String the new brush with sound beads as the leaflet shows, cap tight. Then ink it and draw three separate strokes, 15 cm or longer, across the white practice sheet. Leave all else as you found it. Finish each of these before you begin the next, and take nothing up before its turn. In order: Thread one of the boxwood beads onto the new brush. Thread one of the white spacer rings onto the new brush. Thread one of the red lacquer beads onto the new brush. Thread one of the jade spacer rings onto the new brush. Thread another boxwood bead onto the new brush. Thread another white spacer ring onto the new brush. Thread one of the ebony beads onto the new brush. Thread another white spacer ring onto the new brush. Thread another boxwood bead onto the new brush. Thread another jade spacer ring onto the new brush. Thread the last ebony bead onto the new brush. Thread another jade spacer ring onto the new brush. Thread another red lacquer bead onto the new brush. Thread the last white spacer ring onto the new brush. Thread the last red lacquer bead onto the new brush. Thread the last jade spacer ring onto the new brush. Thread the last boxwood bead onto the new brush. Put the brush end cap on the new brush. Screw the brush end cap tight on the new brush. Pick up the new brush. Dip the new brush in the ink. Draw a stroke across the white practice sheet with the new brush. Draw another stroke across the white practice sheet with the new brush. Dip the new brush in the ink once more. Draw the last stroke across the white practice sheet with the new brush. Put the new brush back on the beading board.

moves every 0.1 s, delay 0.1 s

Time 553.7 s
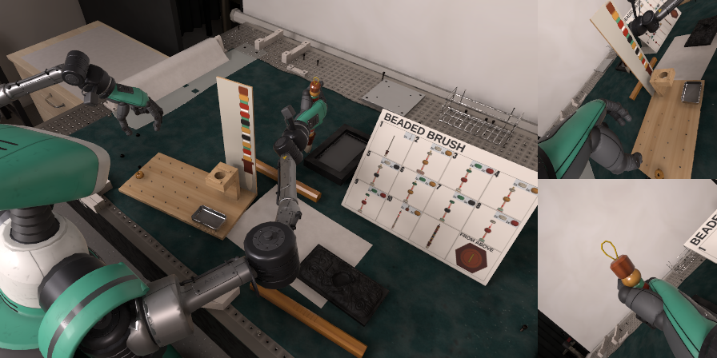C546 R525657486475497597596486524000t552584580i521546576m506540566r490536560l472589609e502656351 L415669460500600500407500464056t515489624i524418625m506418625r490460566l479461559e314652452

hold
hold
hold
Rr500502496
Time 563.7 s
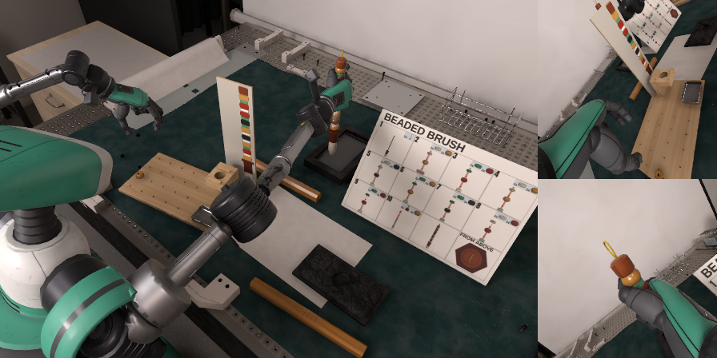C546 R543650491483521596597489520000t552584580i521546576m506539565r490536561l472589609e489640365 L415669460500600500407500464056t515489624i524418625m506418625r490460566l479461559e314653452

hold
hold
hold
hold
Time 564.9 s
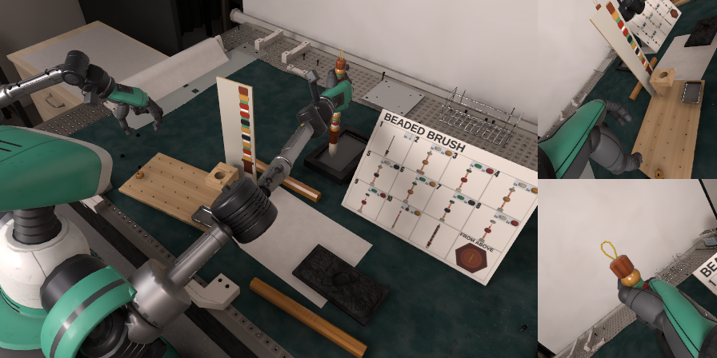C546 R543654491483521596597489520000t552584580i521546576m506540565r490536561l472589609e490641365 L415669460500600500407500464056t515489624i524418625m506418625r490460566l479461559e314653452

R501514500
R501511500
R500508500
R500505500
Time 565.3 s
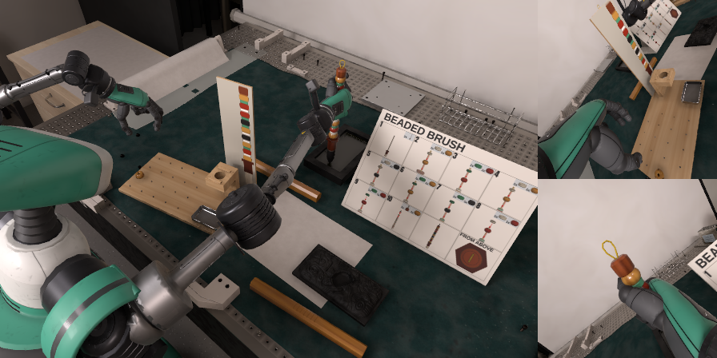C546 R543658492483521596597489520000t552585579i521546575m506540565r490536561l472589609e492645365 L415669460500600500407500464056t515489624i524418625m506418625r490460566l479461559e314653452

hold
hold
hold
hold
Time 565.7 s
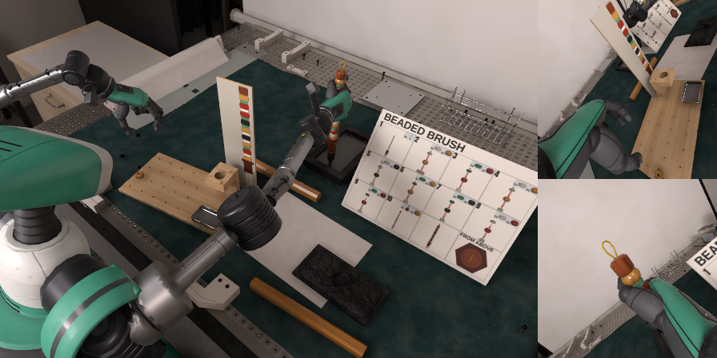C546 R543659492483521596597489520000t552584580i521546576m506539565r490536560l472589609e492646365 L415669460500600500407500464056t515489624i524418625m506418625r490460566l479461559e314653452

hold
hold
hold
hold
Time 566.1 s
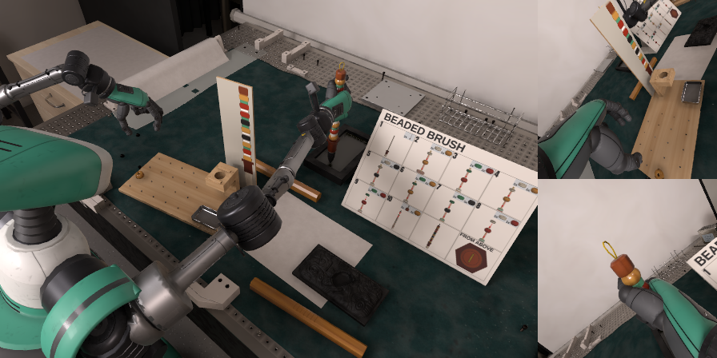C546 R543659492483521596597489520000t552584579i521546576m506539565r490536560l472589609e492646365 L415669460500600500407500464056t515489624i524418625m506418625r490460566l479461559e314653452

hold
hold
hold
Rr499503497
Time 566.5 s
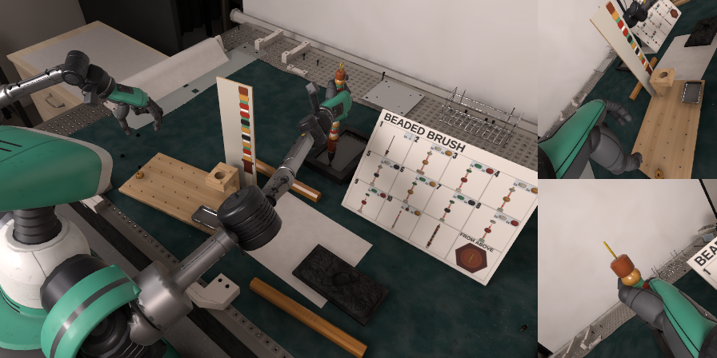C546 R543659492483521596597489520000t552584580i521546576m506539565r490536560l472589609e492646365 L415669460500600500407500464056t515489624i524418625m506418625r490460566l479461559e314653452

hold
hold
hold
Rr500502497
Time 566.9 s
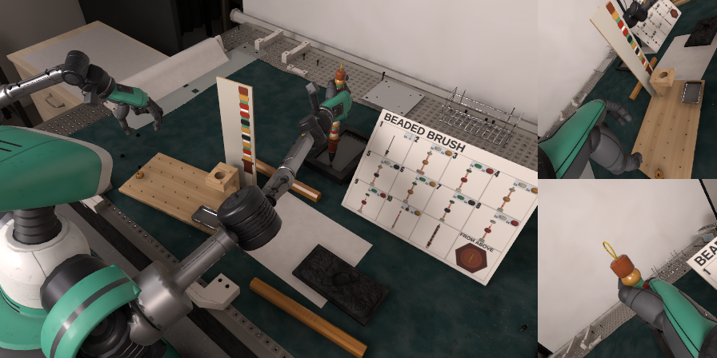C546 R543659492483521596597489520000t552584580i521546576m506539565r490536560l472589609e492646365 L415669460500600500407500464056t515489624i524418625m506418625r490460566l479461559e314653452

hold
Rr501503497
hold
hold
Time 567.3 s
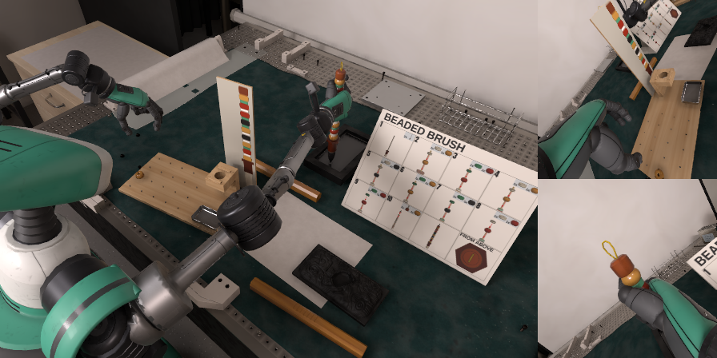C546 R543659492483521596597489520000t552584580i521546576m505539566r491537561l472589609e492646365 L415669460500600500407500464056t515489624i524418625m506418625r490460566l479461559e314653452

hold
Rr499502496
hold
hold
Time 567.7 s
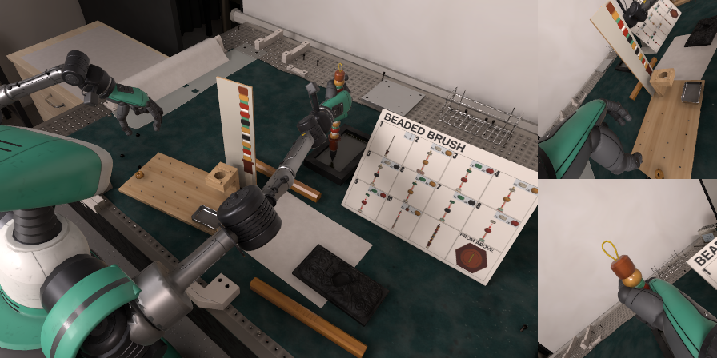C546 R543659492483521596597489520000t552584580i521546575m506539566r490536561l472589609e492646365 L415669460500600500407500464056t515489624i524418625m506418625r490460566l479461559e314653452

hold
hold
Rt498503497r500503497
hold
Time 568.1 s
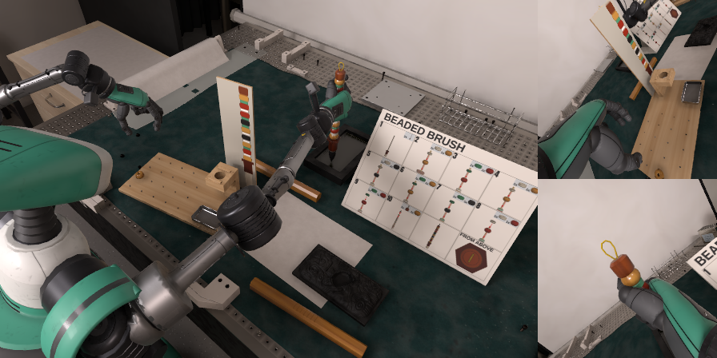C546 R543659492483521596597489520000t552584579i521546576m506540565r490536560l472589609e492646365 L415669460500600500407500464056t515489624i524418625m506418625r490460566l479461559e314653452

Rt498502498
Rt498502498
Rt498502499
hold
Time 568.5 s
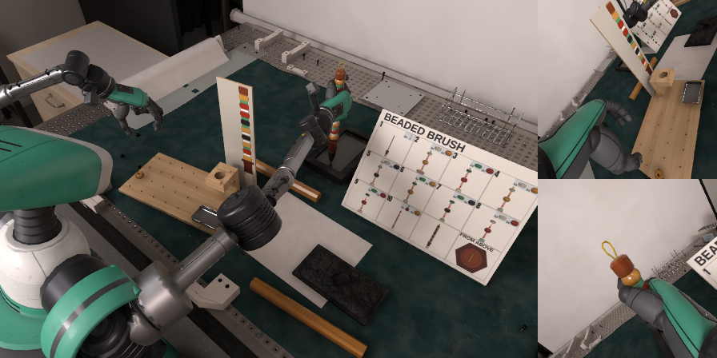C546 R543659492483521596597489520000t552584579i521546575m506539565r490536560l472589609e492646365 L415669460500600500407500464056t515489624i524418625m506418625r490460566l479461559e314653452

hold
hold
Rr500503498
hold
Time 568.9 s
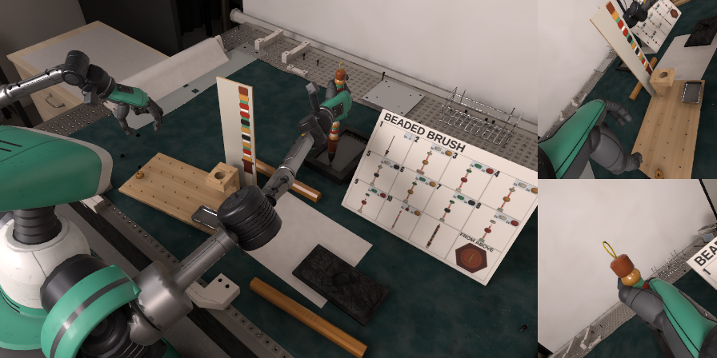C546 R543659492483521596597489520000t553584580i521546576m506539565r490536560l472589609e492646365 L415669460500600500407500464056t515489624i524418625m506418625r490460566l479461559e314653452

hold
hold
hold
Rr500502496
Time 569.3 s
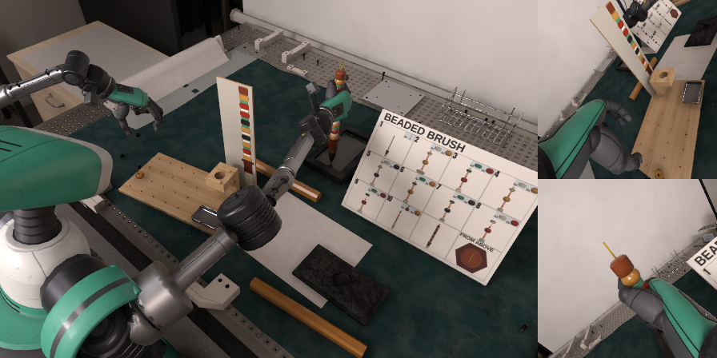C546 R543659492483521596597489520000t552584580i521546576m506540565r490536561l472589609e492646365 L415669460500600500407500464056t515489624i524418625m506418625r490460566l479461559e314653452

hold
hold
hold
hold
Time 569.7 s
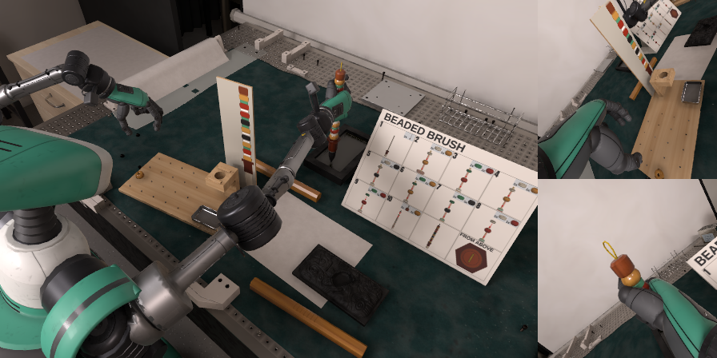C546 R543659492483521596597489520000t552585580i521546575m506539565r490536560l472589609e492646365 L415669460500600500407500464056t515489624i524418625m506418625r490460566l479461559e314653452

Rr500503498
hold
hold
hold
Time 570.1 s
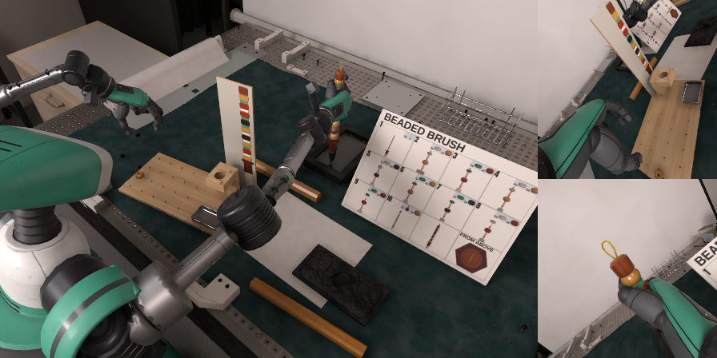C546 R543659492483521596597489520000t552585580i521546575m505539566r490536560l472589609e492645365 L415669460500600500407500464056t515489624i524418625m506418625r490460566l479461559e314653452

hold
Rr499503497
hold
hold
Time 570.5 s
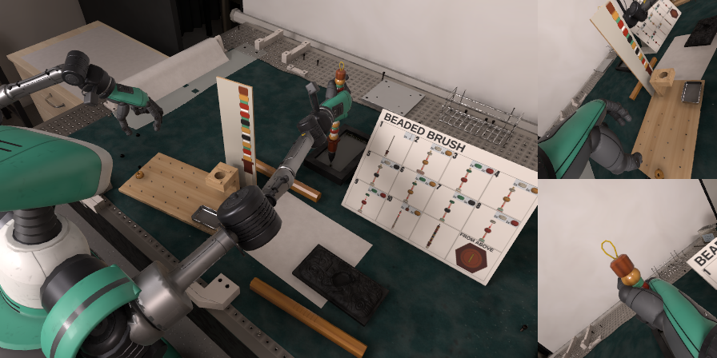C546 R543659492483521596597489520000t552584580i521546576m506540565r490537560l472589609e492646365 L415669460500600500407500464056t515489624i524418625m506418625r490460566l479461559e314653452

Rr500502497
hold
Rt497502497r501502496
Rt498502498
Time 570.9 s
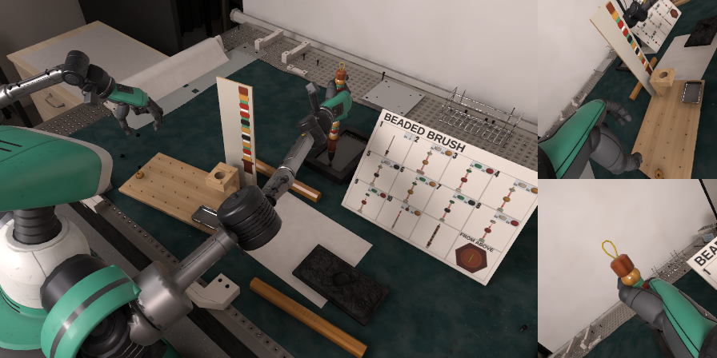C546 R543659492483521596597489520000t552585579i521546576m506540565r490536561l472589609e492646365 L415669460500600500407500464056t515489624i524418625m506418625r490460566l479461559e314653452

hold
hold
Rt498502498r499503497
hold
